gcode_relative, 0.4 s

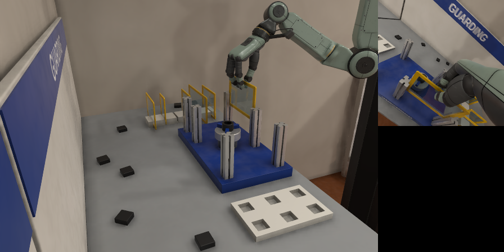R 483 -88 232, 5 -1 -100, 98 17 4, 0, tips 20 47 149, 28 65 150, 5 65 150, -16 63 146. Base. Camera 900 873 532, -20 -89 -41, -97 23 -4

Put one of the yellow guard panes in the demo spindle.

G91 G1 X0.6 Y-0.2 Z-10.0
